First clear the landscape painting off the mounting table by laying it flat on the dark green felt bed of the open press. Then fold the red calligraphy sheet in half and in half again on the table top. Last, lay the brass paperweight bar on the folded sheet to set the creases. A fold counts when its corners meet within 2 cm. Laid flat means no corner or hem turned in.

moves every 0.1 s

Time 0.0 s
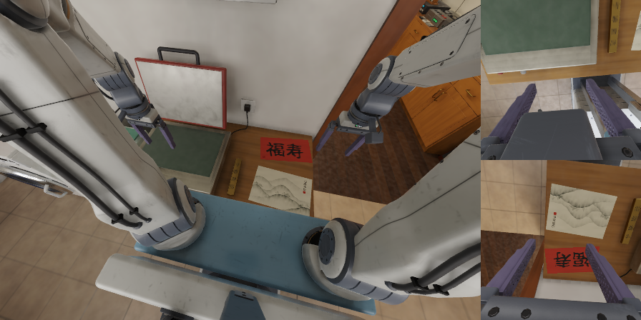C558 R574610326500600500402500522080e556503269 L430613336500600500598500478080e454502285

hold
R500501500 L500501500
R500505500e500505500 L500505500e500505500
R500510500e500511500 L500510500e500511500
R500517500e500518499 L500517500e500518499
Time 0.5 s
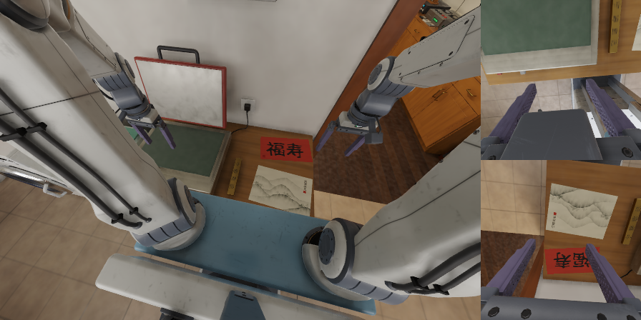C558 R575609326500600500402500521080e557501270 L431612336500600500598500478080e455500285

R500523500e500523500 L500522500e500523499
R500528500e500526501 L500528500e499526501
R500533500e501528504 L500533500e498528504
R500532500e501528503 L500533500e498528504
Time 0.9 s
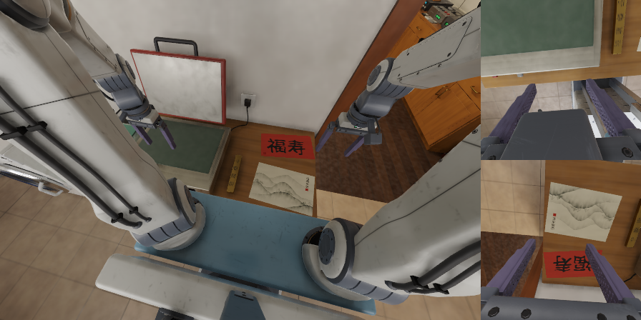C558 R576614328500600500402500520080e559505272 L431617335500600500598500479080e456504285

R500530500e500528502 L500530500e499528502
R500528500e500528500 L500528500e500528500
R500528500e500528500 L500527500e500528499
R500528500e500528500 L500528500e500528500
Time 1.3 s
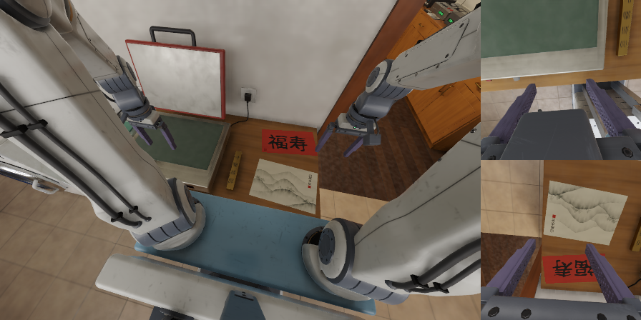C558 R577610326500600500402500521080e559500271 L432613336500600500598500478080e455499286

R500527500e500527499 L500527500e500528499
R500527500e500528500 L500528500e500528500
R500528500e500528500 L500528500e500528500
R500527500e500528499 L500527500e500528499
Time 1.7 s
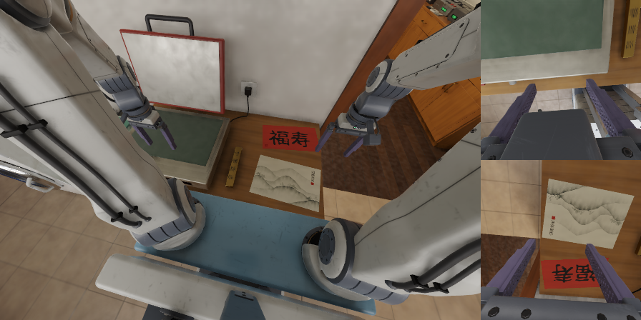C557 R576611328500600500402500521080e558501272 L431613337500600500598500478080e455500287

R500528500e500528500 L500528500e500528499
R500528499e500528500 L500528500e500528500
R500528500e500528500 L500528500e500528500
R500528500e500528500 L500528499e500528500
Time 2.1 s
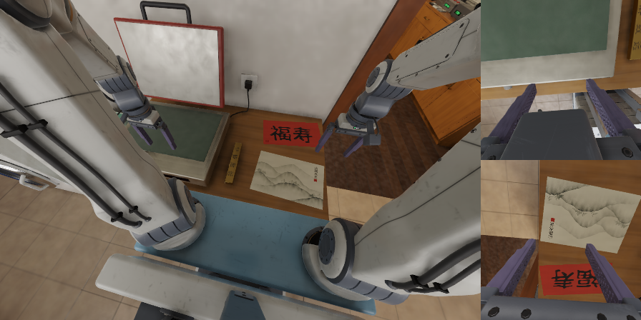C557 R576610328500600500402500521080e558501272 L431613337500600500598500478080e455500287

R500527500e500528499 L500527499e500528499
R500527500e500528499 L500527500e500528499
R500528500e500528500 L500528500e500528500
R500528500e500528500 L500528500e500528500
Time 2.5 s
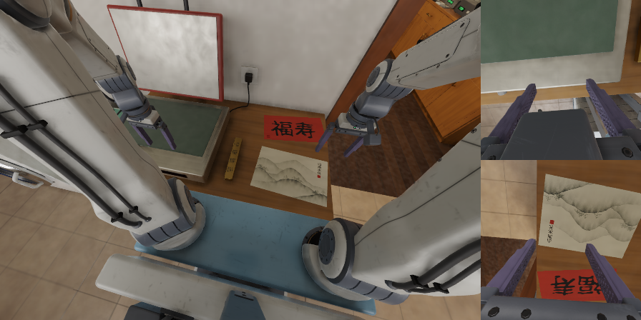C558 R569612326500600500402500521080e552503271 L425615336500600500598500478080e448502286

R500528500e500528500 L500528500e500528500
R500526500e500528499 L500526500e501528499
R500522500e499527496 L500522500e502527496
R500517500e499522496 L500516500e502522496
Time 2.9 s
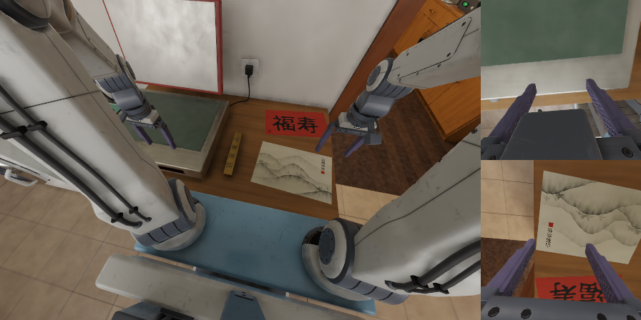C557 R575611324500600500402500521080e557502268 L430614332500600500598500478080e454501282

Re499514497 L500510500e502514497
hold
hold
R500501500
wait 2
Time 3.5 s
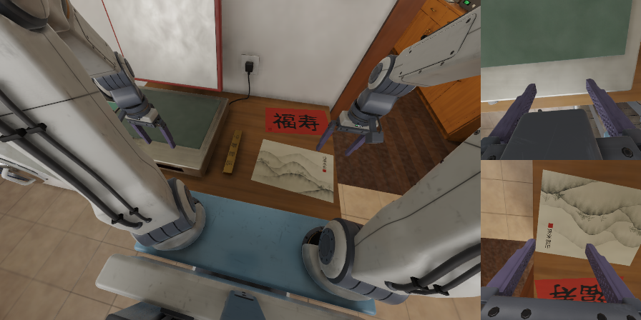C558 R576604329500600500402500521080e558497272 L431607338500600500598500478080e456496287

hold
R506501497501500506460 L514500498500500500476
R512502494503500513460 L530500497500501500500
R521503491505500522460 L551500494500502500500
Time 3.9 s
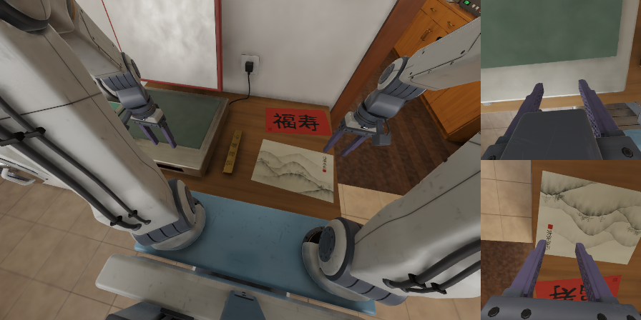C558 R579604328492600502403492521039e560497273 L437607338500600500598500478056e457495286

R527503489506500528483 L566500493
R533502487507500533500 L577500491500503500500
R536501486509500536500 L582500491
R538500485510500538500 L585501490500503499500
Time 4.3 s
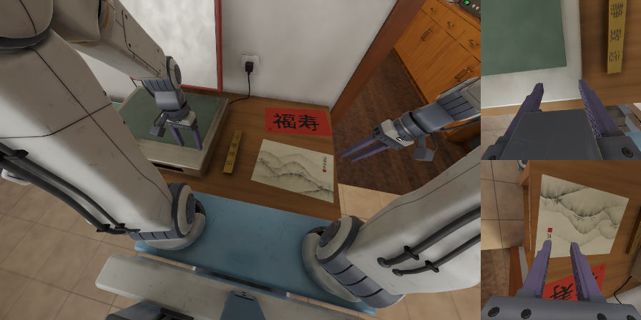C558 R589605324456590509413456520030e573501277 L461607335499600500597501475056e462495280

R539500485510500539500 L586501490500503499500
R537501485510500539500 L587501490500503498500
R535504485510500539500 L588502490500503498500
R532511486510502538500 L587507489500503498500
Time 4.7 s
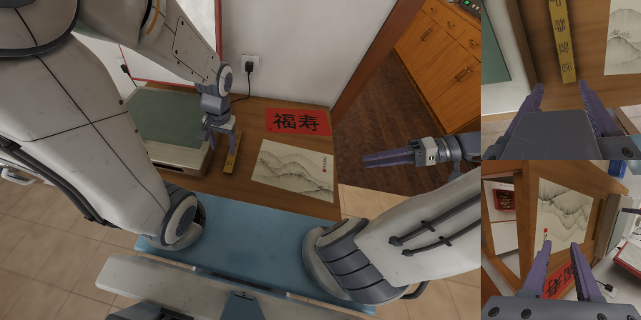C558 R601605319423561517440421513030e599515281 L489607332499600500596501472056e465495281

R530521487510504537500 L585516489
R525538490510508535500 L580530490
R519553493510511532500 L574541490
R513559496509512528500 L565548491
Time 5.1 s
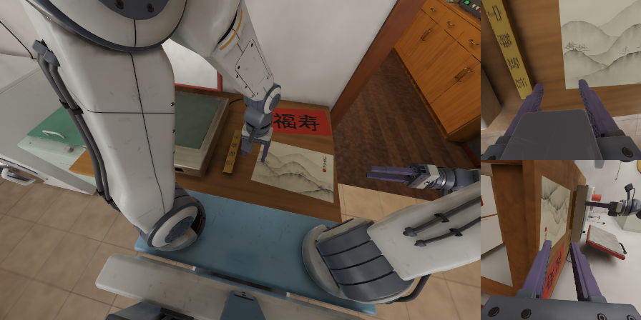C558 R609625312408524530476403506030e621549277 L514624326499600500595501470056e477506288

R508557497508511524500 L556548492
R504547498506509519500 L544542494
R502536498505508514500 L533533496
R501522499503505508500 L520520498
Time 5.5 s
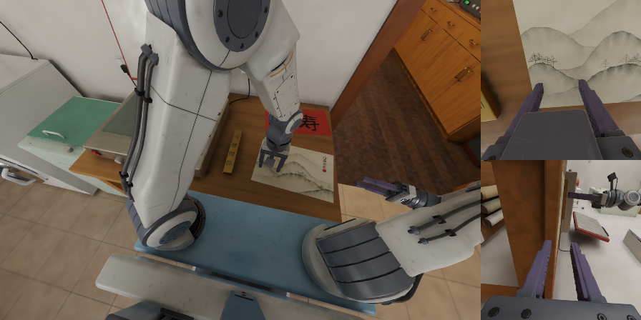C558 R610640311408502540498400501030e630576274 L528637324500600500595500470056e494513296

L510510499
hold
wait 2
L500500500
L500501500
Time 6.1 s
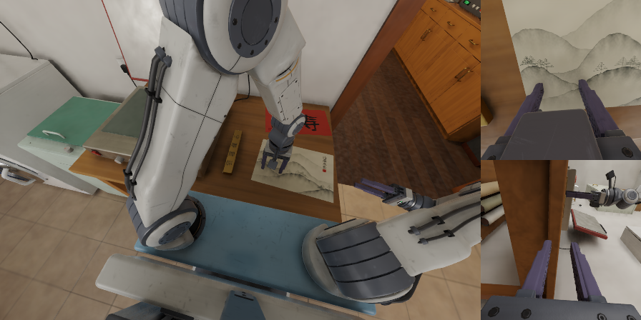C558 R610642311409500542500400500030e631580274 L530639323500600500595500470056e496515297

L500503500
L500504500
L500505500
L500506500
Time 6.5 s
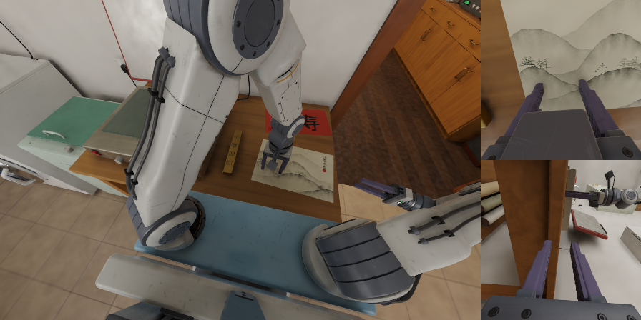C558 R610642311409500541500400500030e631580274 L530640323500600500595500470056e497515298

L500506500
L500506500
L500506500
L500506500
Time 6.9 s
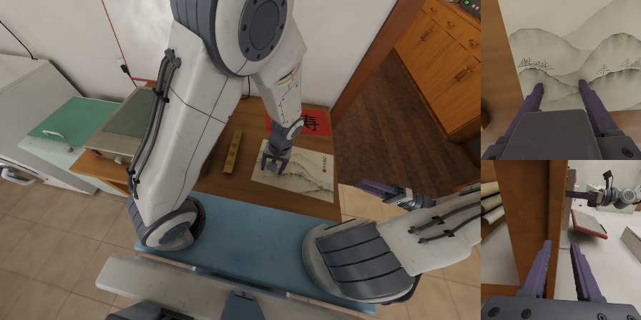C558 R614640313409500542500400500030e634578275 L534639325500600500595500470056e502514301

L500500500
hold
hold
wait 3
L506501495500499500500
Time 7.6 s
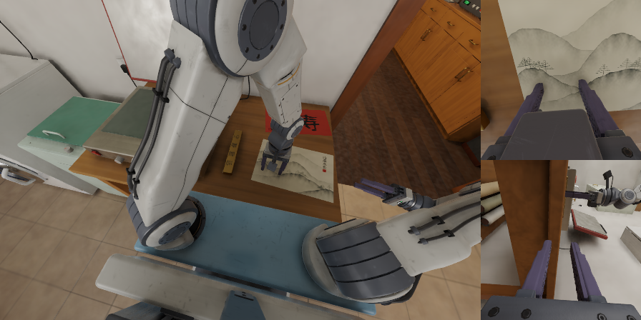C558 R610642311409500541500400500030e631580274 L530642323500600500595500470056e498516299

L513503490500497500500
L521503484500495500500
L525503480499494500500
L524503480499495500500
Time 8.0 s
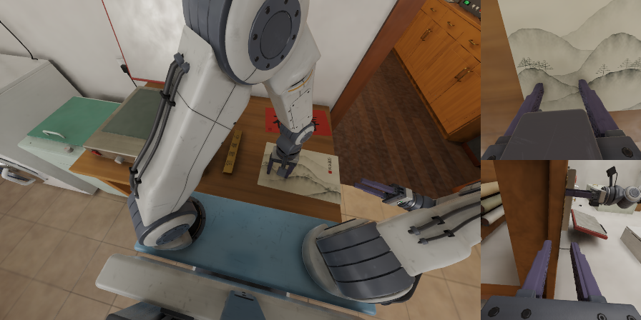C558 R617636311409500541500400500030e637574273 L543636318500600500597500476056e507511295

L520503483499496500500
L513503489500497500500
L507503494
hold
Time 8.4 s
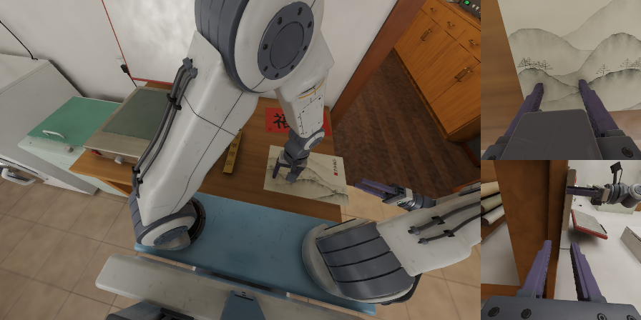C558 R617636311409500541500400500030e637574273 L547636315500600500598500479056e510512293

hold
hold
R488498503500489500500
R475496506500480500500
R463496510500480500500
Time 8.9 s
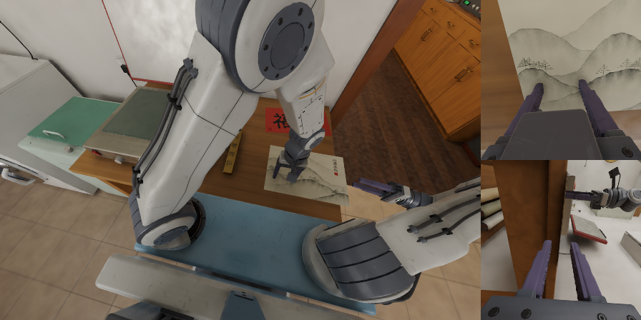C558 R611639314406500533500400500030e633578279 L544639317500600500598500478056e507516296

R459495510500487500500
R467490508500494500500
R479483505
R491478502
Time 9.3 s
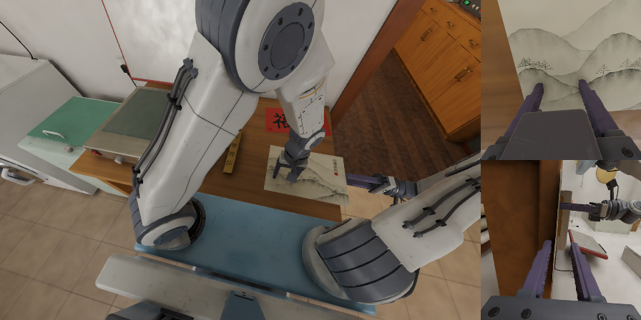C558 R602633314402500521500400500030e632569285 L547636314500600500598500479056e510512293

R495477501
R494482501
R489488503
R480495505
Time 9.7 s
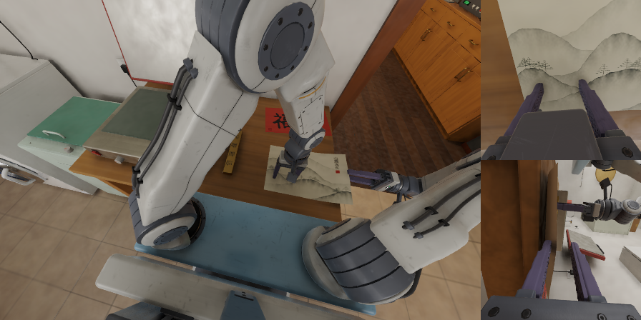C558 R600627315402500521500400500030e631562285 L547636314500600500598500479056e510512293

R472499507
R470501507
R472502506
R476502505
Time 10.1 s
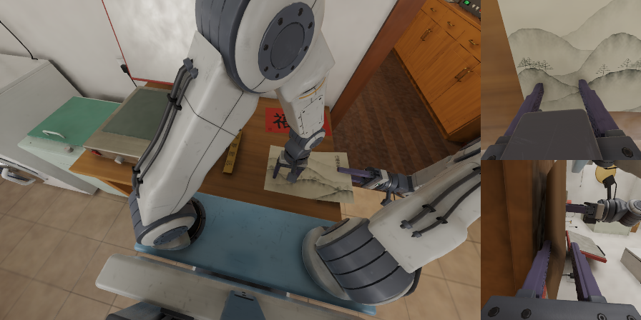C558 R591627317402500521500400500030e628559289 L547636314500600500598500479056e510512293

R479502505
R485502504
hold
hold
